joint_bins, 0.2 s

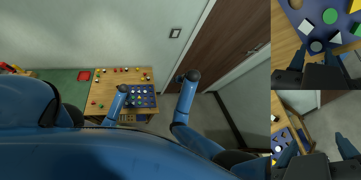R joints 0 17 113 0 -104 0, 586 -214 1030, 43 0 -90, 0 -100 0, 94. L joints -7 -7 114 0 -107 -11, 388 179 862, 0 0 -100, -30 -95 0, 48. Torso joints 728. Base. Camera 94 18 1636, 48 13 -87, 25 -97 0

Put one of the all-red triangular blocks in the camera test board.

128 128 128 128 128 128 255 160 120 135 128 129 104 130 128 128 128 128
